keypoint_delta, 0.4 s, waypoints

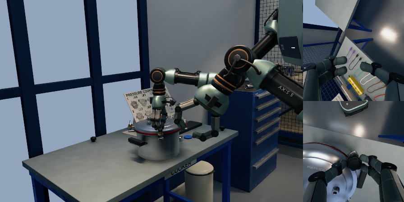R 26 365 1193, 0 100 0, -49 0 -87, 27, tips 0 -23 145, 12 22 147, -12 21 147. L 87 237 699, -57 81 13, 79 58 -18, 25, tips 0 22 130, 12 -20 131, -12 -20 130. Base. Camera 556, -1 20 98, 100 4 0

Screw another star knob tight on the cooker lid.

R501499499509501464492500534t500514495i500488496m500490497 L500500500500500500500500500t500501500i500500500m500500500 B500500500
